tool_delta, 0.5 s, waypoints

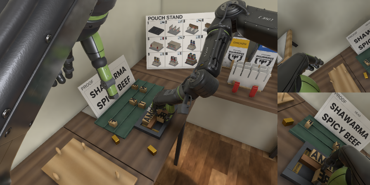R 57 472 418, -7 100 4, -85 -8 52, 14, tips 16 27 124, 16 67 125, 7 45 63, -10 43 56, -22 42 51. L -103 161 228, 0 100 0, 85 0 -53, 96, tips 15 12 123, 21 -106 124, 4 -106 125, -13 -107 122, -28 -104 102. Base. Camera 514, -4 64 77, 100 7 0

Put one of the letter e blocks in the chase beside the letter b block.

R499499502499500501486t501515496i501487496m500500500r500499500l501500500 L501500500 B500501500
